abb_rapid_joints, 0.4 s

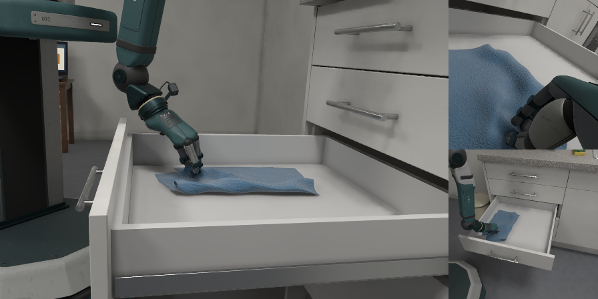R joints -9 67 126 -55 34, 475 95 496, 11 35 -93, 95 -30 0, 11, tips 15 30 125, 21 55 126, 4 57 126. Torso joints 456. Camera 972 -556 738, -53 82 -23, 83 55 5
MoveAbsJ [-8.7,66.9,126.2,-55.0,33.6], vmax, fine, tool0;
g_MoveTo 10.8;
Set_thumb [15.2,30.2,124.6];
Set_index [21.1,54.8,126.2];
Set_middle [4.2,57.2,125.8];
Set_torso [456.1];

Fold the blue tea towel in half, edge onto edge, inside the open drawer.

MoveAbsJ [-8.8,66.9,126.2,-55.0,33.7], vmax, fine, tool0;
g_MoveTo 0.0;
Set_thumb [15.1,39.4,124.3];
Set_index [21.1,47.7,124.6];
Set_middle [4.2,47.5,125.2];
